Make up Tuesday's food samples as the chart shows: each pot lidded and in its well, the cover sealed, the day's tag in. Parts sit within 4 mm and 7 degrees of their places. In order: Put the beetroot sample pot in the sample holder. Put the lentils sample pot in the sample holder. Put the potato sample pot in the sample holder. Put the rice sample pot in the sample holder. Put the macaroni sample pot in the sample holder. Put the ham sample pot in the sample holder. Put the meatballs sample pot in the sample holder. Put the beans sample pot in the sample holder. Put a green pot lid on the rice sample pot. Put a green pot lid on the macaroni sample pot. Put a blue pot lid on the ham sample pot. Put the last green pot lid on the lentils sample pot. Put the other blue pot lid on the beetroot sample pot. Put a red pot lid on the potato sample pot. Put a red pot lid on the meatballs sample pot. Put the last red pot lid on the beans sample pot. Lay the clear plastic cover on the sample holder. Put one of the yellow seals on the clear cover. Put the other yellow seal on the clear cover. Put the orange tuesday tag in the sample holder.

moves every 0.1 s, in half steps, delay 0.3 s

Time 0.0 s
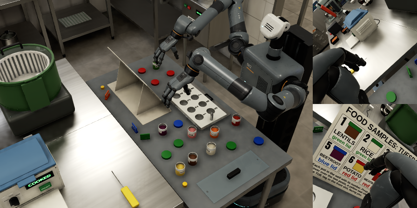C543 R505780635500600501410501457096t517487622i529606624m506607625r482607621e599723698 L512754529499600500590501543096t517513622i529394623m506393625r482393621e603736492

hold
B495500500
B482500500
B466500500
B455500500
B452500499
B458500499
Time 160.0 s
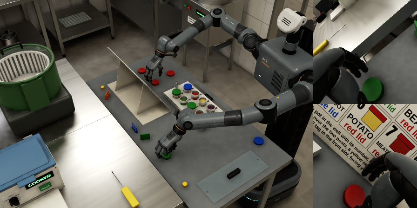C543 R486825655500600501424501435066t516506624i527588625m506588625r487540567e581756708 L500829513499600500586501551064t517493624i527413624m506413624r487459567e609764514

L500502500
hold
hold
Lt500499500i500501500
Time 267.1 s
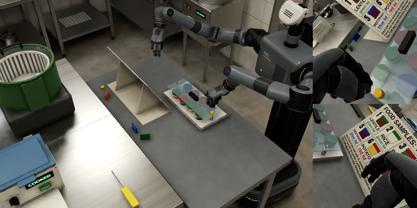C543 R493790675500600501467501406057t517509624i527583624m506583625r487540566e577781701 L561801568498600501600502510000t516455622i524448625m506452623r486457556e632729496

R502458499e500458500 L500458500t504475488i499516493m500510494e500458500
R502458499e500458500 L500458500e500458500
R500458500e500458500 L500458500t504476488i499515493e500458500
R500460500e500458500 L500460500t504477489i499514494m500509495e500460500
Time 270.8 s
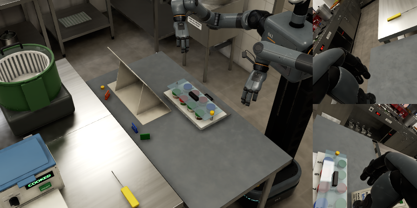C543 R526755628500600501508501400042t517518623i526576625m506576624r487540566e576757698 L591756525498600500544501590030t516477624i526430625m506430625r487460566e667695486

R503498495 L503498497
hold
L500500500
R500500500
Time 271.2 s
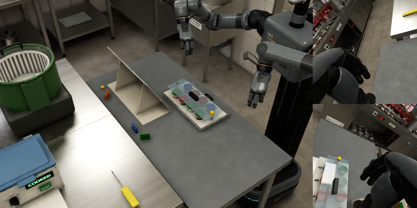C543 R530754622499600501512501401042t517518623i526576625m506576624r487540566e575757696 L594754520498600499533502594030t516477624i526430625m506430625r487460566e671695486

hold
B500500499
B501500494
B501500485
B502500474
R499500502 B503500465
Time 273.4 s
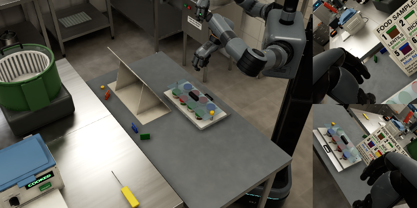C543 R562754709500600501445500417042t517518623i526576625m506576624r487540566e644757736 L543754589498600500587502550030t516477624i526430625m506430625r487460566e579695514

B505499439
L501500498 B505499446
R501498498 B505499453
B504500462
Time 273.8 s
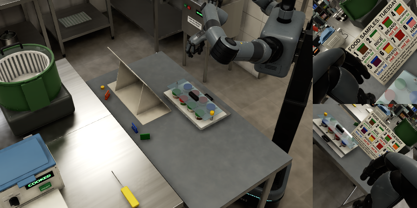C543 R583754729500600501428500431042t517518623i526576625m506576624r487540566e669757737 L539754616498600500595502530030t516477624i526430625m506430625r487460566e558695535

R498500499 B502500471
R497500497 L499500496 B501500480
R499498496 B501500488
R499498496 B502500495
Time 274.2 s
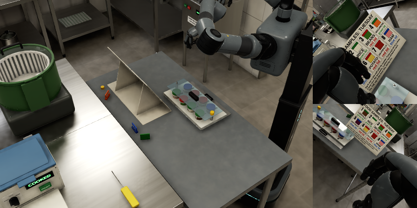C543 R599754739500600501419500442042t517518623i526576625m506576624r487540566e685757735 L539754634498600501599502516030t516477624i526430625m506430625r487460566e546695551

L499500498 B510500499
R496500501 B522500501
R493502506 L493502506499500498500 B535500502
B545500503
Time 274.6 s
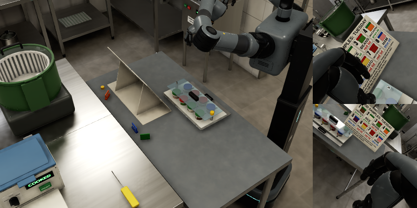C543 R604754741500600501416500445042t517518623i526576625m506576624r487540566e690757734 L540754639498600501599502512030t516477624i526430625m506430625r487460566e543695555

L491504506 B554500503
R497502503499498498500 B560500502
R500500500 B563500502
R500500500500500500500 B563500501
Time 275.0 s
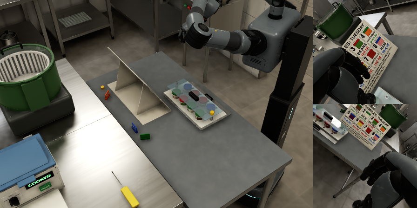C543 R594754749500600501416500446042t517518623i526576625m506576624r487540566e679757742 L530754647498600501599502511030t516477624i526430625m506430625r487460566e532695564

B559500501
B553500501
B545500500
B533500500
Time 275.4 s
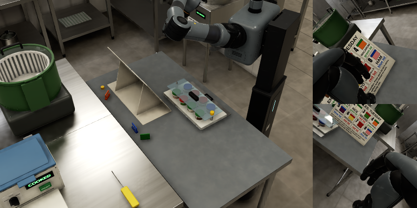C543 R572754766500600501417501445042t517518623i526576625m506576624r487540566e658757759 L508754663499600501599501512030t516477624i526430625m506430625r487460566e512695580

B520500500
B509500501
B504500504
B504500512
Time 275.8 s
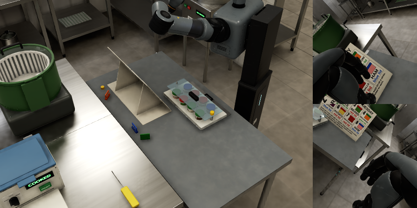C543 R556755779501600500417501445042t517518623i526576625m506576624r487540566e643757771 L492754676499600501599501512030t516477624i526430625m506430625r487460566e497695592

B508500523
R492502502 B512500534
L492504502 B516501543
B519501552
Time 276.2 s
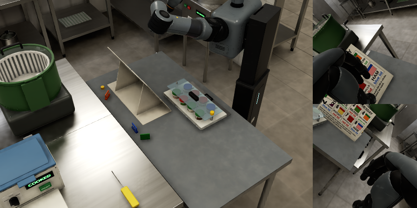C543 R553754779500600501418500443042t517518623i526576625m506576624r487540566e638757773 L491754675498600501599501514030t516477624i526430625m506430625r487460566e495695592

L499500496500498500500 B521501559
R499498496 L501500496 B523502566
B526502573
B527502576
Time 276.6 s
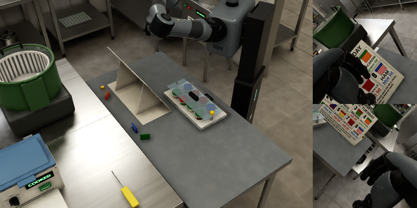C543 R531754776500600501425501434042t517518623i526576625m506576624r487540566e618757780 L483754665498600501597501525030t516477624i526430625m506430625r487460566e498695583

B529502579
L499500498 B530503582
B531503584
B530503583
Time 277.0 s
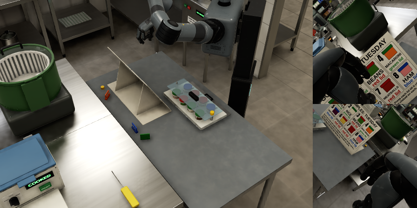C543 R498754763500600501440501420042t517518623i526576625m506576624r487540566e582757786 L474754645498600500589502545030t516477624i526430625m506430625r487460566e505695568

B529503580
B529503578
B528503574
B526502569
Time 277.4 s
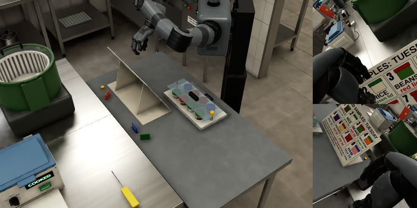C543 R463754740500600501462501408042t517518623i526576625m506576624r487540566e538757783 L468754620498600500575501566030t516477624i526430625m506430625r487460566e517695552

B524502563
B521502557
B519502550
R505498503 L502498501 B516501543
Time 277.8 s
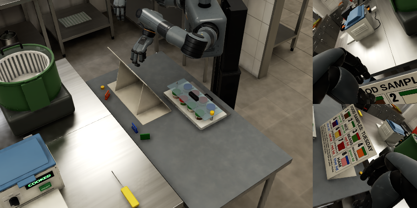C543 R436754712500600501484501401042t517518623i526576625m506576624r487540566e500757770 L468754595498600499558501581030t516477624i526430625m506430625r487460566e532695541

B512501533
B509501524
B506501517
R502500506 L501498504
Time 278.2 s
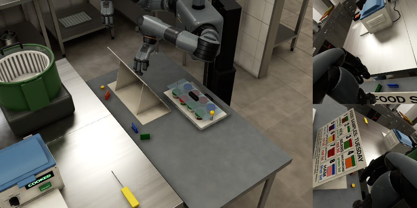C543 R422754689500600501499501400042t517518623i526576625m506576624r487540566e476757757 L472754579499600499545501589030t516477624i526430625m506430625r487460566e543695536

R501500504 L501500504500502500500
hold
hold
L499500498
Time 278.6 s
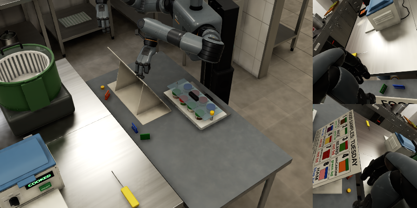C543 R418754681500600501504501400042t517518623i526576625m506576624r487540566e468757752 L473754574499600499540501592030t516477624i526430625m506430625r487460566e546695534

hold
hold
hold
hold
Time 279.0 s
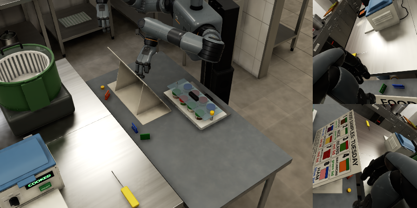C543 R418754682500600501504501400042t517518623i526576625m506576624r487540566e469757752 L473754575499600499541501591030t516477624i526430625m506430625r487460566e547695534

R490516492500494500500 B500500500
R477534481498488501500
R468550471498484499500
R462558466498480499500
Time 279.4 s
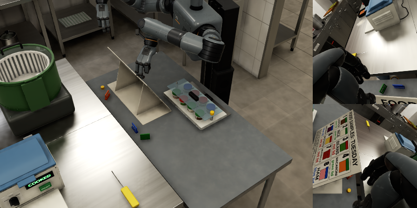C543 R418754682500600501504501400042t517518623i526576625m506576624r487540566e469757752 L473754574499600499541501591030t516477624i526430625m506430625r487460566e547696534

R458564465496478501500
R456568464496476501500
R455572462496476501500
R459574461496476501500
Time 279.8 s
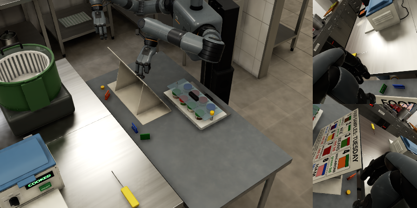C543 R412764676501600499516499401042t517518623i526576625m506576624r487540566e465759746 L473754574499600499541501591030t516477624i526430625m506430625r487460566e547696534

R469576459498478501500
R483578457498480501500
R495580458498484501500
R505580457498486501500
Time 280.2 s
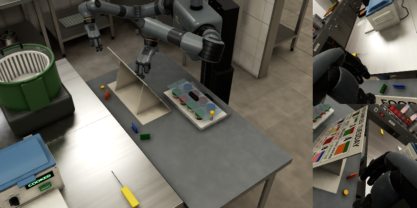C543 R402779668501600496533496406042t517518623i526576625m506576624r487540566e459762736 L473754574499600499541501591030t516477624i526430625m506430625r487460566e547695534

R511578456498488501500
R515578453498488501500
R514570457500490500500
R512562466500492500500
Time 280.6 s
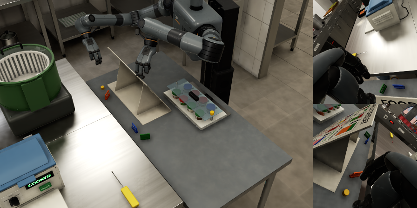C543 R400796659502600495545495411042t517518623i526576625m506576624r487540566e457766727 L473754574499600499541501591030t516477624i526430625m506430625r487460566e547695534

R508548473498494501500
R508534482498494501500
R504516491
hold
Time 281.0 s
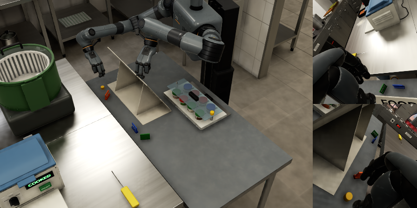C543 R403812649503600495552494415042t517518623i526576625m506576624r487540566e458771720 L473754574499600499541501591030t516477624i526430625m506430625r487460566e547695534

hold
hold
hold
R500508500
R501520498501500502500
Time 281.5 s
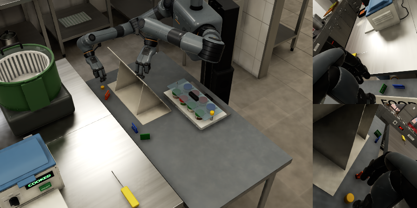C543 R404816647503600494554494416042t517518623i526576625m506576624r487540566e458772718 L473754574499600499541501591030t516477624i526430625m506430625r487460566e547696534

R503532495502500501500
R502538493
R502542493502500501500
R503542495
R501532498
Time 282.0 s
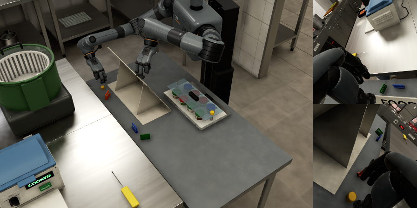C543 R404820646503600495554494416042t517518623i526576625m506576624r487540566e459773717 L473754574499600499541501591030t516477624i526430625m506430625r487460566e547696534

R499522498501500502500
R500518500
R502516499
R500514500
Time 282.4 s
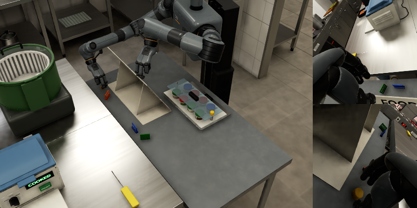C543 R404829645502600496554496416042t517518623i526576625m506576624r487540566e460775715 L473754574499600499541501591030t516477624i526430625m506430625r487460566e547696534

R498508501
hold
R500500500
hold
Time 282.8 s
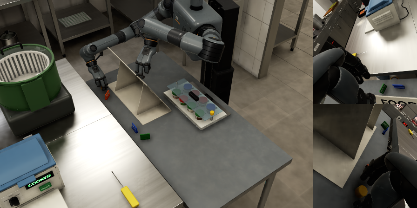C543 R404832645502600497554496416042t517518623i526576625m506576624r487540566e460775714 L473754574499600499541501591030t516477624i526430625m506430625r487460566e547696534

hold
Rt500506500i499494500m500495500
R500502500t500511500i499489500m500489500
Rt500512500i499488500m500488500
Rt500510500m500489500
Rt500506499i500496499m500497499
Rt500499500i500498500m500499500
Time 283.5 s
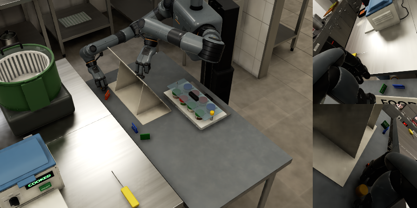C543 R404833645502600496554496416033t517522624i526571625m506572625r487540566e460775713 L473754574499600499541501591030t516477624i526430625m506430625r487460566e547696534

Rt500505498i500496499m500497499
Rt501515495i499491497m500492497r500500498
Rt502519494i499491497m500491496r500500497
Rt502516495m500492497
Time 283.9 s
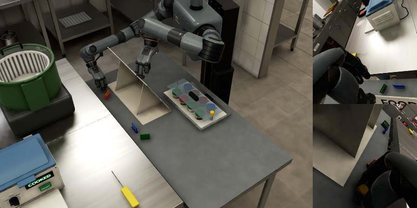C543 R404833645502600497554496416017t517530623i525564625m506564624r487540566e460775713 L473754574499600499541501591030t516477624i526430625m506430625r487460566e547696534

Rr500500497
Rr500500497
hold
Rr500500497
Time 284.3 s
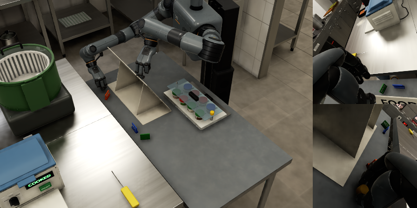C543 R404833645502600496554496416013t517532623i525562624m506561624r487540564e460775713 L473754574499600499541501591030t516477624i526430625m506430625r487460566e547696534

R500496500
R501484502
R501468504r500501498
R499454504
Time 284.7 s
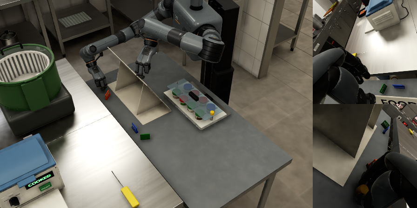C543 R404833645502600496554496416013t517532623i525562624m506561624r487540561e460775713 L473754574499600499541501591030t516477624i526430625m506430625r487460566e547696534

R496446507
R490442517502504499500t502516495r500501498
R482444527502512499500
R477454537502518499500
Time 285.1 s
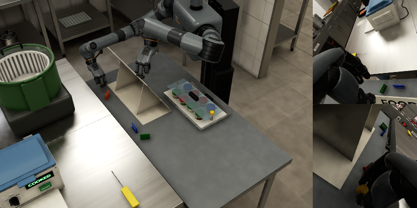C543 R404827646501600496554496416013t517532623i525562624m506561624r487541558e460775715 L473754574499600499541501591030t516477624i526430625m506430625r487460566e547696534

R471464547502520501500
R467470550502522501500
R467472548502522501500
R468474543502520501500
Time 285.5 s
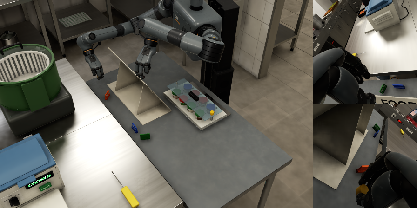C543 R400815651501600498548497412013t517532623i525562624m506561624r486542556e459772720 L473754574499600499541501591030t516477624i526430625m506430625r487460566e547696534

R473478540502518501500
R479482530502514499500
R485488522502510499500
R491492513
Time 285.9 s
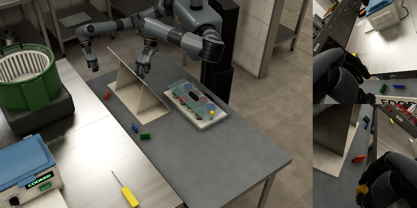C543 R393809662499600499533500406013t517532623i525562624m506561624r486542556e459769726 L473754575499600499541501591030t516477624i526430625m506430625r487460566e547696534

hold
hold
hold
L494494510507502502500
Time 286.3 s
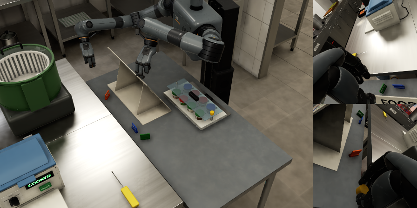C543 R390806667500600500526501403013t517532623i525562624m506561624r486542556e459768728 L473754574499600499541501591030t516477624i526430625m506430625r487460566e547696534

L487490522514504507500
L481484532519506510500
L479482538524508512500
L476482543528508513500
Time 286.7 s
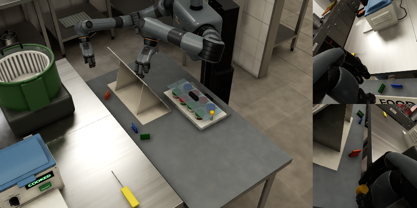C543 R390806667500600501526501403013t517532623i525562624m506561624r486542556e459768728 L472753576497600503542499591030t516477624i526430625m506430625r487460566e547696534

L476482543530508513500
L476482541528510513500
Ri499491498m500492497r500501500 L477482539526510514500
L481486532521506511500
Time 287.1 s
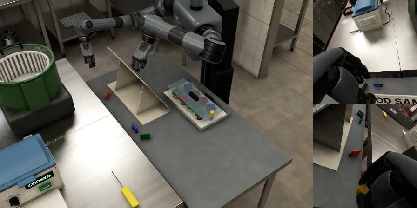C543 R390806667500600501526501403013t517532623i525562624m506561624r486542556e459768728 L467750585489597521547487587030t516477624i526430625m506430625r487460566e548696534

L489492521516504506500
L494496510
Rt502515496i499492497 L499498502
Rt502514496m500493497 L500500500501500502500
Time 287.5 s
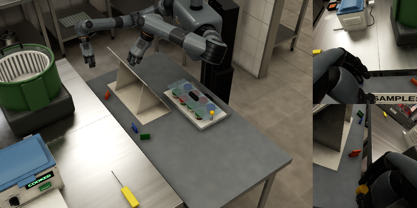C543 R390806667500600501526501403013t517532623i525562625m506561624r486543556e459768728 L463746594483591538554476581030t516477624i526430625m506430625r487460566e549697534

Rt502513496
Rt502512496i500493498m500494497
hold
Rm500495498
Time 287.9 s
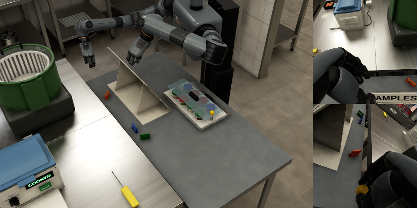C543 R390806667500600501526501403013t517532623i525562624m506561624r486543556e459768728 L462746595482590540555475580030t516477624i526430625m506430625r487460566e549697533

Rt501513496
Rt501514496m500494498 L501502502
hold
Rm500494497
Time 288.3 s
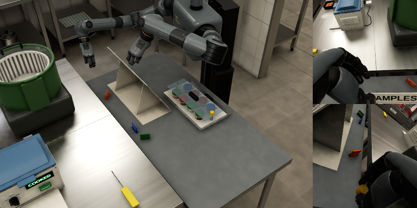C543 R390806667500600501526501403013t518531623i525562625m506560624r486543556e459768728 L462746595482590540555475580030t516477624i526430625m506430625r487460566e550697533

hold
hold
L498500501
L488500501501500504500
